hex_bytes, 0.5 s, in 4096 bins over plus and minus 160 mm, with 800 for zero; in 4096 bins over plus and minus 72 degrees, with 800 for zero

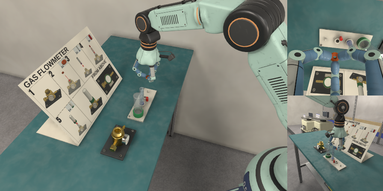R 18 577 708, 0 100 0, -67 0 -74, 14, tips 0 -16 132, 13 7 132, -12 7 132. Camera 704, 0 69 72, 100 0 0

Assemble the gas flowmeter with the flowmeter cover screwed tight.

8E1AE96508057FF721FFF800800800800800800800800800
